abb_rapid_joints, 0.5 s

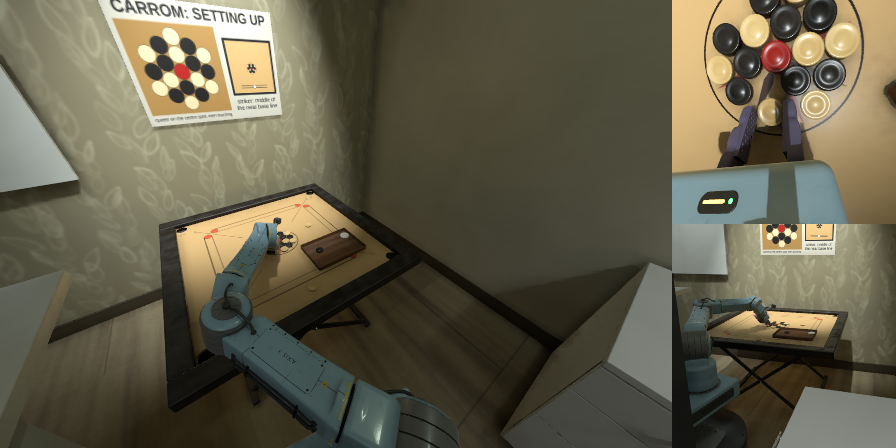R joints -46 82 -84 73 -77 -58 4, 784 124 519, 58 -18 -80, -29 -96 0, 32. Torso joints 122. Base. Camera 22 152 1128, 77 -30 -56, -36 -93 0
MoveAbsJ [-46.4,82.2,-84.0,73.0,-76.8,-58.3,4.1], vmax, fine, tool0;
g_MoveTo 31.6;
Set_torso [121.6];
Set_base [0.0,0.0,0.0];

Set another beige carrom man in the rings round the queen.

MoveAbsJ [-47.8,81.8,-83.9,75.6,-76.3,-58.0,2.5], vmax, fine, tool0;
g_MoveTo 36.7;
Set_base [0.0,0.1,0.0];
